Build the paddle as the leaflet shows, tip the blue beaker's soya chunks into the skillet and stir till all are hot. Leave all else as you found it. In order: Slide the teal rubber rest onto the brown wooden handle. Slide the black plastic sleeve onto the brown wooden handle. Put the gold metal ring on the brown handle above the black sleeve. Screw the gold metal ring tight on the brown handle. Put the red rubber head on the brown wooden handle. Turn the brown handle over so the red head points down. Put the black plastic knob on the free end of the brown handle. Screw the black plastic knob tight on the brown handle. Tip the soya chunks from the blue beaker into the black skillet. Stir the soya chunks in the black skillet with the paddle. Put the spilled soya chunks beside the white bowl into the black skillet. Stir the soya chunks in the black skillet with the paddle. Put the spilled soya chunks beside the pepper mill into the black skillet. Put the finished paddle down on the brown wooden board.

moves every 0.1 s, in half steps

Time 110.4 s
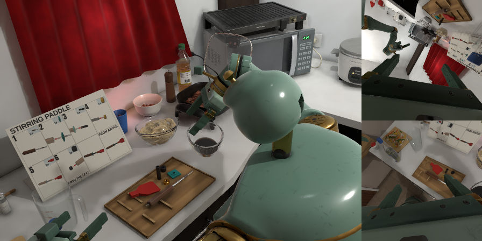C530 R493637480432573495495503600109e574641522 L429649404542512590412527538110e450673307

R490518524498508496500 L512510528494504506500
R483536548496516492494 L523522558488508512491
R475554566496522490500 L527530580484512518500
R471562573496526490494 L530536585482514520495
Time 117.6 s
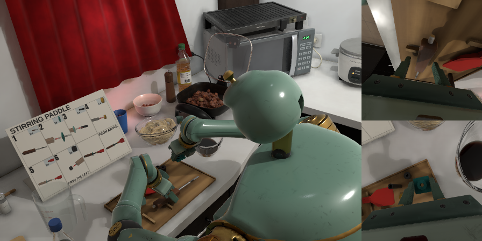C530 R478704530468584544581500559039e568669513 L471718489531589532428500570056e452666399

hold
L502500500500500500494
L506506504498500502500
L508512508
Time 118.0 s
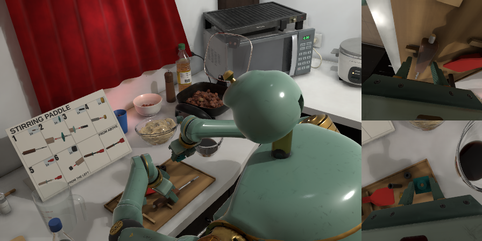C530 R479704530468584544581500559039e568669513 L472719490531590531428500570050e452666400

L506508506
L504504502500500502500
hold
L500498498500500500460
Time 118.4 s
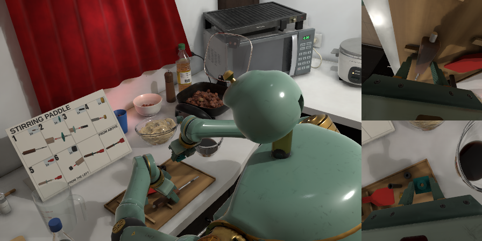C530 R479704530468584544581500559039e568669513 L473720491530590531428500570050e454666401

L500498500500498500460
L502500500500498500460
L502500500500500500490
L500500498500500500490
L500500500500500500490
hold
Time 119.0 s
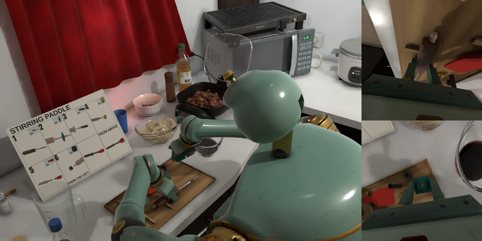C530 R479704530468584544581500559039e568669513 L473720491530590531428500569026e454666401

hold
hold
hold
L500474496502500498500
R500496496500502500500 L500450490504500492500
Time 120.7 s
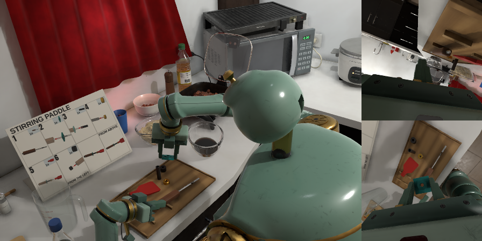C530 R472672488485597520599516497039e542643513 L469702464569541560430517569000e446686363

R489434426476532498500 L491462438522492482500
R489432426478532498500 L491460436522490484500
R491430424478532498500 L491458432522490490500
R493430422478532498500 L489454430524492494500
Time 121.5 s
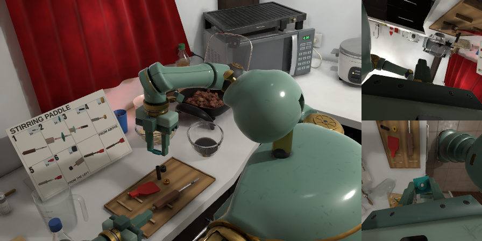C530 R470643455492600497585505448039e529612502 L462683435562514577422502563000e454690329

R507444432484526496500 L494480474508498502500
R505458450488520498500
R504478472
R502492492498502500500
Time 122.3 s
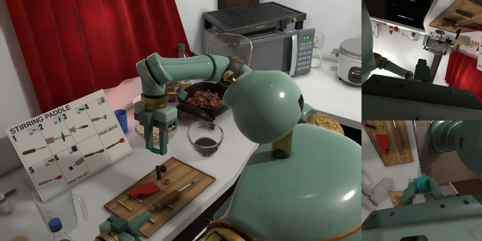C530 R471636445492599491578500438039e527604497 L461681434562513577422500562000e454690326

L507520542484502514513
L509526556476504518500
L509530562472504522507
L509532566470502525500
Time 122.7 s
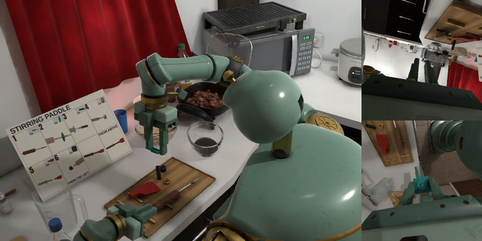C530 R471636446492599491578500438039e527604497 L463688447561536571424500565020e447687337

L511530566472502524513
L509530564472502524500
L507532564470502525507
L509530564470502525500
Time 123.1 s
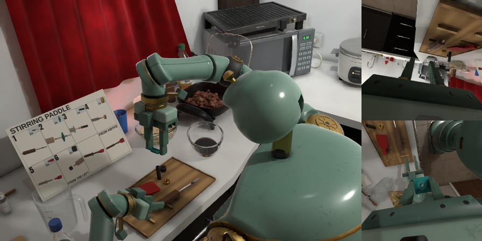C530 R471636446492599491578500438039e527604497 L465695461554560560426500567035e440680355

L509530564470504525507
L509530564470504525500
L507528562472502524508
L507528562472502524500
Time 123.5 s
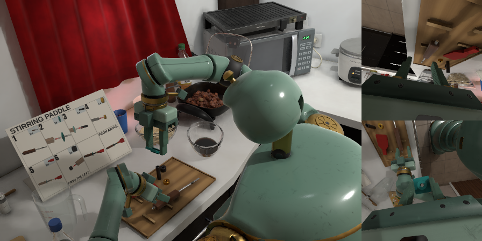C530 R471636446492599491578500438039e527604497 L467702474542579544427501569050e439671376

L507526558472504524504e526456600
L507522550476502520500e532462585
L507516538482502516500
L504508520
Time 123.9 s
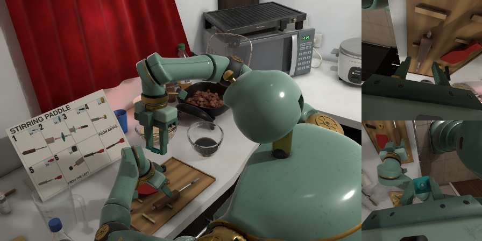C530 R471636446492599491578500438039e527604497 L468706484532590530429502570054e445662395

L502502506
hold
hold
L510524508502500502500
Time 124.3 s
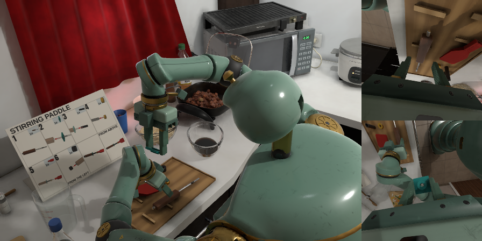C530 R471636446492599491578500438039e527604497 L468707485531590530429501570054e446661396

L516546514504500502500
L516548514
L512538512
L512534512
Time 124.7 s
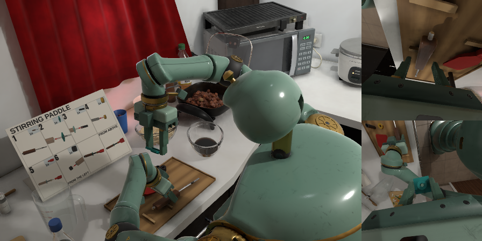C530 R471636446492599491578500438039e527604497 L471717488531590531429500570054e450666398

L510530510
L508518506
L504506502
hold
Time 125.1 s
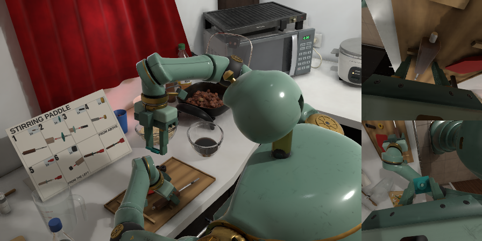C530 R471636446492599491578500438039e527604497 L473720489531590531429500570054e453668399

L500498500502500500460
L500500500500500500460
L500500500500500500464
hold
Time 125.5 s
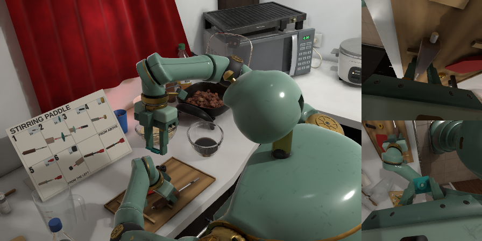C530 R471636446492599491578500438039e527604497 L473720489531590531429500570026e453668399

hold
hold
L500476496
L500450490504498498500
L498440472512498492500
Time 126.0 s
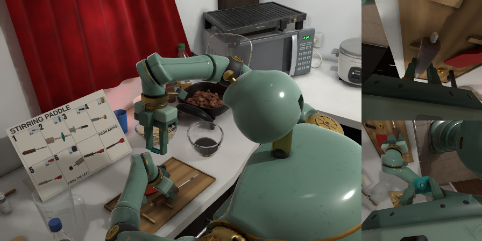C530 R471636446492599491578500438039e527604497 L472713487531589534428499570026e450666398

L493444454518498484500
L489452440522498480500e466540411
L489460434526498476500e476548400
L489464430528498476500e482546396
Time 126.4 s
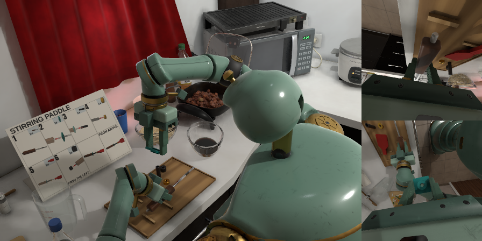C530 R471636446492599491578500438039e527604497 L470704475543576549427498568026e442673379

L489462430528498476500e492542396
L487462430528498476500e502540400
L487462430528498476500
L489462430528498476500
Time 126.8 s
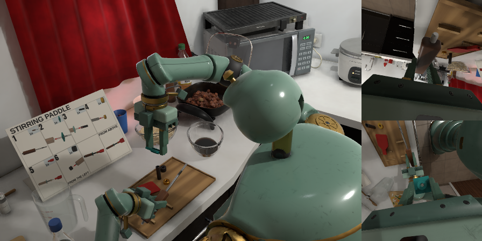C530 R471636446492599491578500438039e527604497 L467697462553559562425498566026e442681357

L487460430528498476500
L487462430528498476500
L487462430528498476500
L487460430528496476500
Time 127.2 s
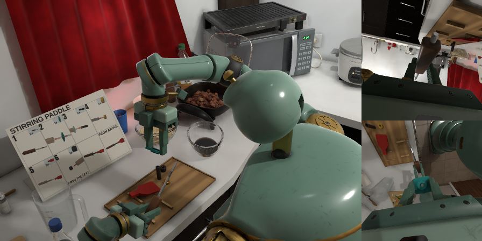C530 R471636446492599491578500438039e527604497 L464687445560532573423499564026e446686338

L487462432526496478500
L489468444522498482500
L491476458518500484500
L496486476512500490500
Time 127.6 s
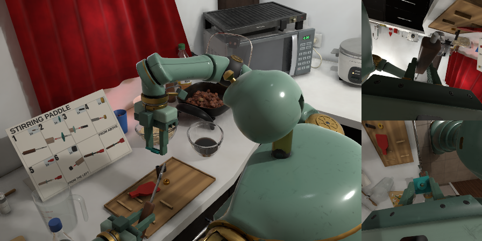C530 R471636446492599491578500438039e527604497 L461681434561513578422500562026e453688326

hold
L500498500
hold
R502502500
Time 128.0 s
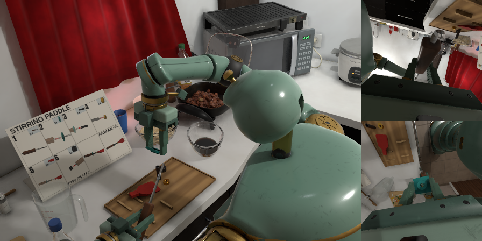C530 R471636446492599491578500438039e527604497 L461681434562512578422500562026e454689325

R510518510
R516538520
R520548528
R520548526
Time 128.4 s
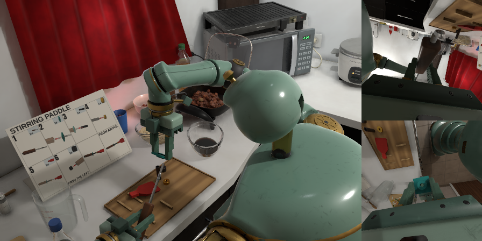C530 R474644450492599490578500438039e530609502 L461681434562512578422500562026e454689325

R514540514500498498500
R506532504
R498526494
R492524488e486526496
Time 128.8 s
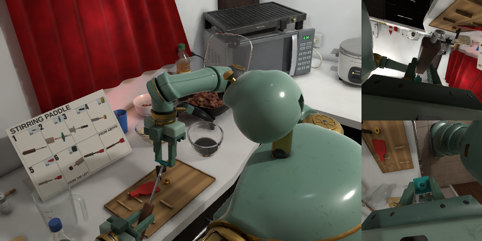C530 R475651450493599490579500439039e531614505 L461681434562512578422500562026e454689325

R484532478
R477544470
R473552464
R471556463
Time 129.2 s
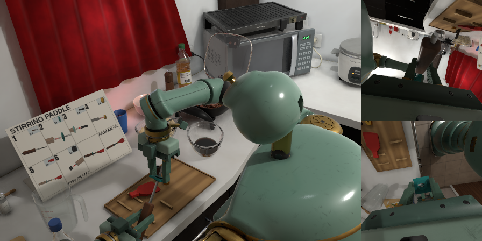C530 R470659445493599490579499439039e525621501 L461681434562512578422500562026e453689325

R471558463
R471554465
R477544470
R486532478
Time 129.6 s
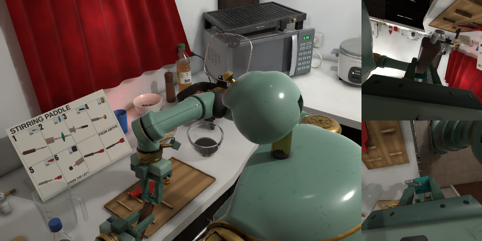C530 R464671438493599490579499439039e518629495 L461681434561512578421500562026e453689325

R494516488
hold
R500504498
hold
R500504498500502500522
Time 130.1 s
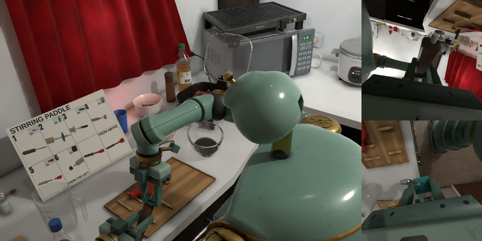C530 R463673436493599490579500439040e517630495 L461681433561512578421500562026e453689325

hold
hold
hold
R500492500
R502468502
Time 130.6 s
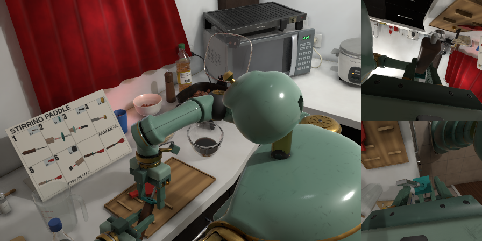C530 R463673436493599490578500438061e517630494 L461681434562512578422500562026e453689325

R506440506
R506422508500498500500e508454502
R502420514500496500503
R483438534504488504500
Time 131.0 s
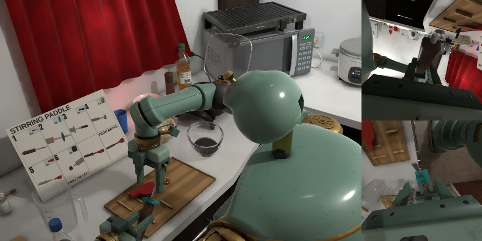C530 R464658438493599490579500439064e518620494 L461681434562512578422500562026e454689325

R465462557508478506492
R459490573512472508500
R463512581516470510500
R475530580518470512500
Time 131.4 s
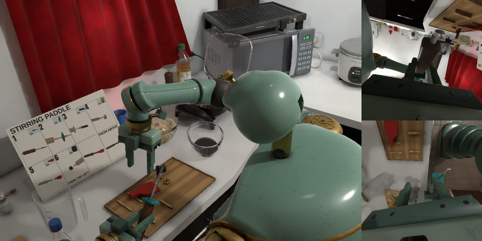C530 R456654453489599497589508456056e519621496 L461681434562512578422500562026e454689325

R489542578518472512496
R501554576518474510500
R507560576520476510497e531570531
R513566576524476508500e535574529
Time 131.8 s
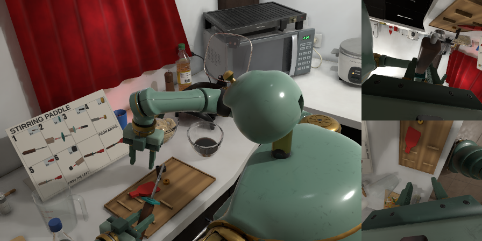C530 R455665469481598507595520477049e525634503 L461681434562512578422500562026e454689325

R517570578528476506500
R517572576528480502500
R517568572528482500496
R515566568530484497500
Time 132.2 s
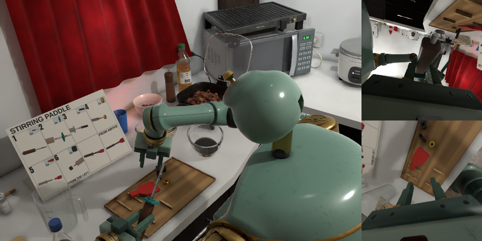C530 R458678484478595520597524495045e533648507 L461681434562512578422500562026e454689325

R513562566530486493500
R511556564530488489500
R507552562530490485496
R501548558530490481500
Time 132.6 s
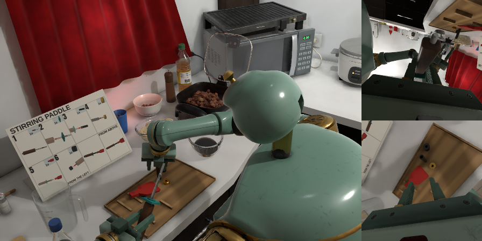C530 R461692498480590538598517510041e537656508 L461681434562512578422500562026e454689325

R497542552530492481500
R497532544524494484500
R499522532518496488500
R498510516510498494500
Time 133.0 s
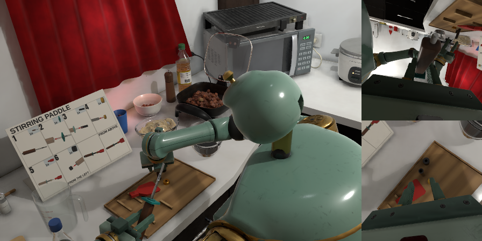C530 R460700509490584554599501517041e535658505 L461681434562512578422500562026e454689325

R500504504
hold
R502498500
hold
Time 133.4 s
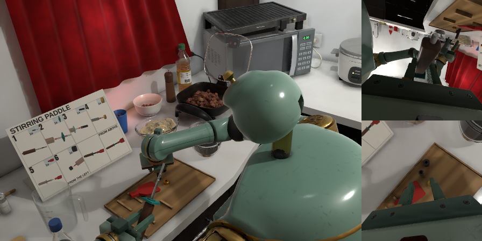C530 R460701510491582556598499518041e535658505 L461681434562512578422500562026e454689325

hold
R498518514502500500500
R498536528
R499540530
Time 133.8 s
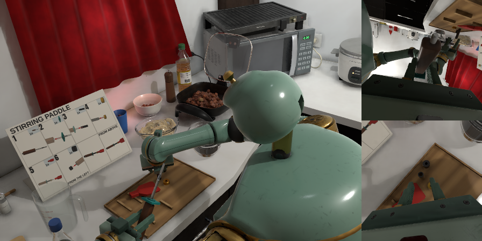C530 R460705513491582557598499517041e535660504 L461681434562512578422500562026e454689325

R498532526
R498526520
R498524518
R498524516
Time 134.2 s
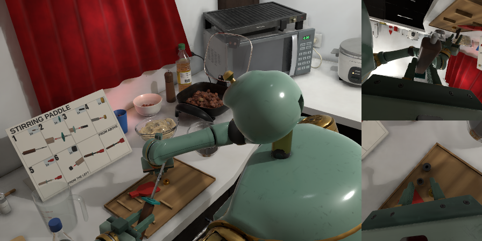C530 R459711519491582557598499517041e536662504 L461681434562512578422500562026e454689325

R498522516
R500512508
R500504502
hold
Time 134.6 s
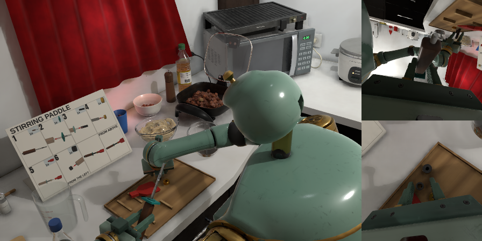C530 R459715521491582557598499517041e536663504 L461681434562512578422500562026e454689325

R502498500500498500460
R502498500
R500500500
hold
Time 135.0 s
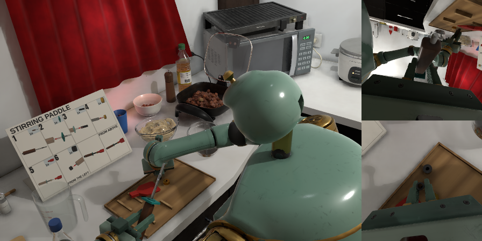C530 R459715521490582557598499518015e536663504 L461681434562512578422500562026e454689325

hold
hold
R502474500
R502446498
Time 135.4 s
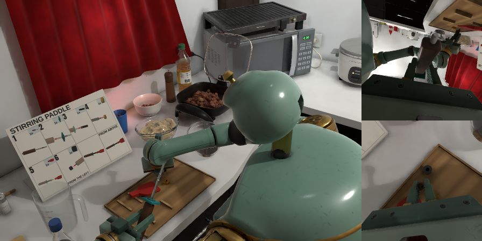C530 R459711521490582557598499518015e536662504 L461681434562512578422500562026e454689325

R502430486496502504500
R503428470492502508500
R507424452488500512500
R509418438484500516500
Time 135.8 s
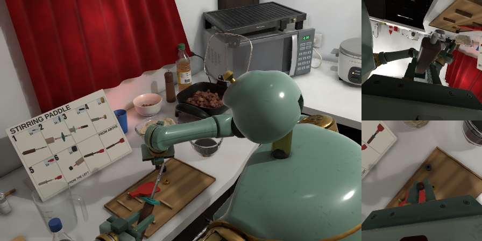C530 R460695513484584551598508518015e538657508 L461681434562512578422500562026e454689325

R509418430482502518500
R509416430480502516500
R509418430480502516500
R511418428480502516500
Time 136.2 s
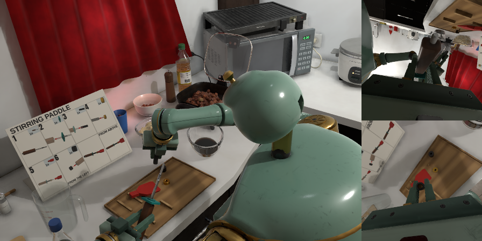C530 R462678498472587540596524515015e539649511 L461681434562512578422500562026e454689325

R511418426478500516500
R513418426478500516500
R515422424478502516500
R515424422476502516500e494454500
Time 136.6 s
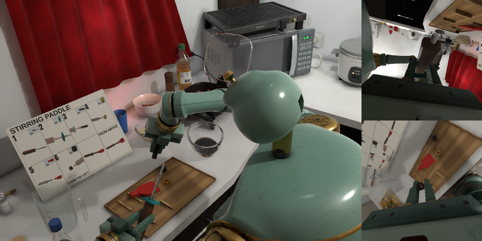C530 R464661482461588527592538509015e539638512 L461681434562512578422500562026e454689325

R519426418476502514500e492454496
R523428416476502512500e490450494
R528434413478504508500
R534442411478506504500
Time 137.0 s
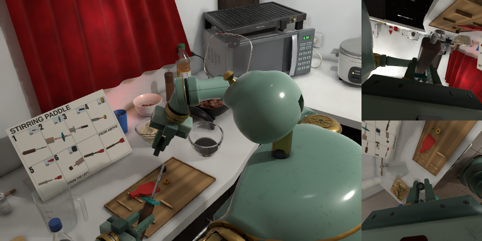C530 R469648467454588515589546502015e537627511 L461681434562512578422500562026e454689325

R540448411482506498500
R545458415484508494500
R543468429488508492500
R533478447492506492500e490456478
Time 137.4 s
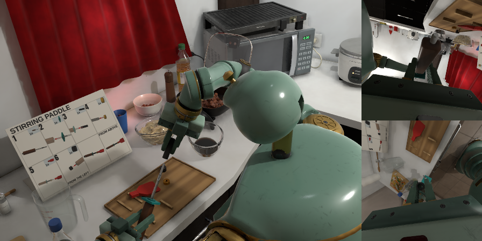C530 R478638448458590508590543491015e535611506 L461681433562512578422500562026e454689325

R518488472
R506496490
hold
hold
R494516518
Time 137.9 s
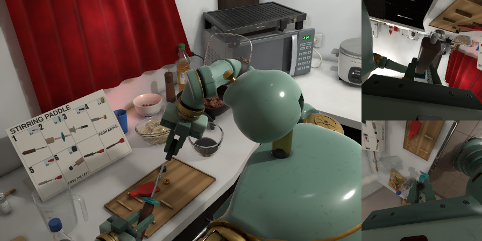C530 R480637446459591507590542490015e534608505 L461681434562512578422500562026e454689325

R489532536
R487538546502500498500
R487536540
R488532518
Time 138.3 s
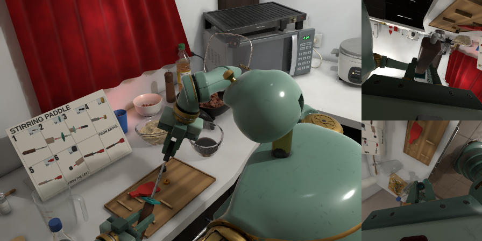C530 R477645454460591508591541490015e536617509 L461681434562512578422500562026e454688325

R488526498
R488526486
R486530478
R477542470e466532479
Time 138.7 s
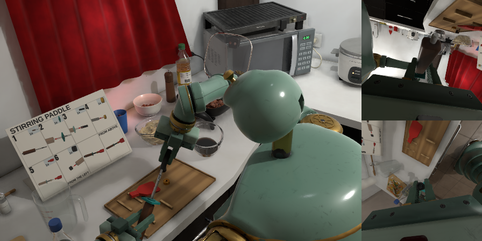C530 R474651452460591508591541490015e533622508 L461681434562512578422500562026e454688325

R471554463e460546475
R469560461500500500500e459548471
R471558461e466544473
R477546468e474538476
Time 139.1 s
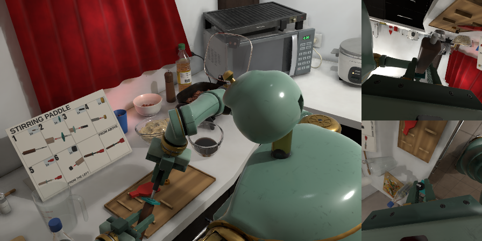C530 R467663444460591508591540490015e524631502 L461681434562512578422500562026e454689325

R484532476
R492518488
hold
hold
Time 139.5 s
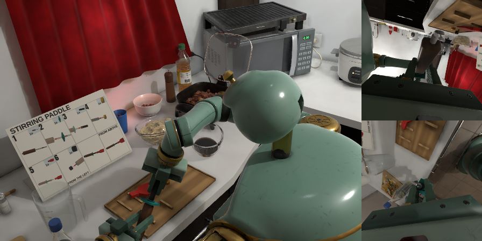C530 R465667441460591508591541491015e522635499 L460682433561513578421500562026e454689325

hold
R500504498500500500525
hold
hold
